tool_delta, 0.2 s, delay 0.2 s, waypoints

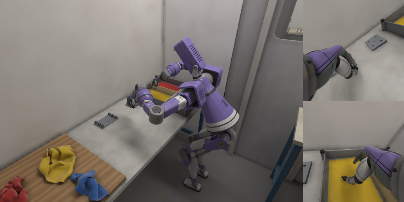R -2 851 1630, -34 94 -9, -32 -2 95, 33, tips 15 14 124, 15 81 125, 6 44 74, -10 40 66. L -167 830 1284, 1 100 -1, 79 -1 -61, 11, tips 15 -34 124, 21 -60 125, 4 -59 126, -13 -54 122. Base. Camera 1760, -1 52 85, 100 2 0

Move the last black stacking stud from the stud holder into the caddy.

R504494525497505512494t500505500i500491500m500500501r500500500 L500500500501499500490t502481493i500511496m501508497r500500500 B499500500
